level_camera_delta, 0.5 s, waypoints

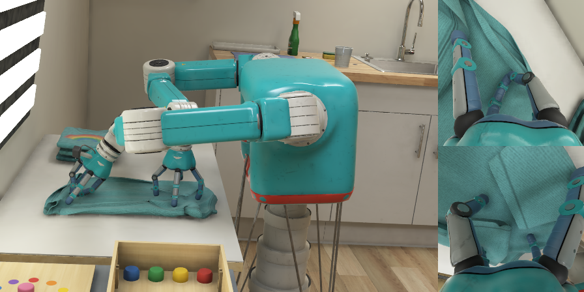R -62 589 1562, 0 100 1, 100 0 -2, 94, tips 0 -53 123, 96 0 108, 0 54 123, -92 0 112. L -323 587 1521, -59 80 -5, -80 -59 -2, 0, tips 0 1 121, 84 0 118, 0 -6 123, -76 0 122. Base. Camera 1343, 2 28 96, 100 -8 0

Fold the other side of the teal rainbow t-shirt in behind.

R499502501500500501484t500501500i500500500m500496501r496500496 L454500498499500507500t500474477i500500500m500538461r499500500
